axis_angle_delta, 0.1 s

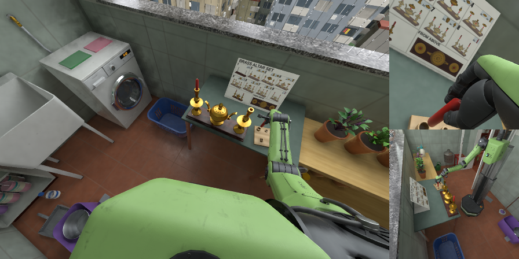R 636 -361 183, 11 -5 -99, 90 -41 12, 10, tips 14 32 125, 24 57 126, 6 57 125, -10 42 56. Base. Camera 114 12 888, 47 9 -88, 18 -98 0

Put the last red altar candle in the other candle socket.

position: 0.1 0.0 0.1; rotation: 0.70 -0.22 0.68 0.2; gripper: 0.0; thumb: 0.2 1.3 -0.4; index: -0.2 -0.9 -0.3; middle: 0.0 -0.5 -0.2; ring: 0.0 0.0 0.0
base: 0.0 0.0 0.0
